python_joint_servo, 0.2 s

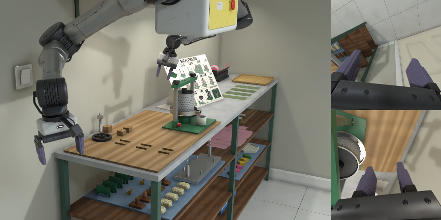R joints -11 71 -18 109 -118 55 87, 370 -459 253, 24 13 -96, 85 46 27, 44. L joints 62 3 123 116 125 80 18, 169 517 228, -3 -8 -100, 53 84 -9, 94. Torso joints 670. Base. Camera -572 1347 668, 44 -85 -28, -89 -46 2
right.servo_j([-0.192, 1.236, -0.313, 1.901, -2.060, 0.954, 1.510])
right.gripper.move(0.044)
left.servo_j([1.086, 0.048, 2.142, 2.017, 2.174, 1.397, 0.306])
left.gripper.move(0.094)
torso.move(0.670)
base.move(0.000, 0.000, 0.000)

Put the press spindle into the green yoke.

right.servo_j([-0.064, 1.112, -0.413, 1.878, -2.170, 0.946, 1.286])
left.servo_j([1.085, 0.048, 2.142, 2.016, 2.173, 1.398, 0.306])
